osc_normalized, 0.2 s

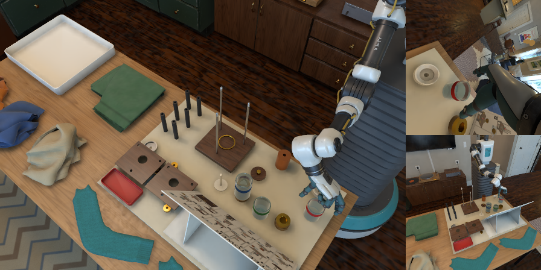R 593 -42 115, 32 6 -95, -18 98 0, 96, tips 15 -12 123, 24 105 124, 6 106 125, -10 40 67, -21 38 63. Base. Camera 1173 -17 1199, -42 -38 -83, -63 77 -3

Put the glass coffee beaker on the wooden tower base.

[0.002, -0.003, -0.088, 0.000, 0.000, 0.000, -0.66, 0.001, 0.031, 0.005, 0.000, -0.029, 0.002, 0.000, -0.037, 0.000, 0.000, 0.000, 0.000, -0.003, 0.001, -0.012, 0.000, 0.000, 0.000]
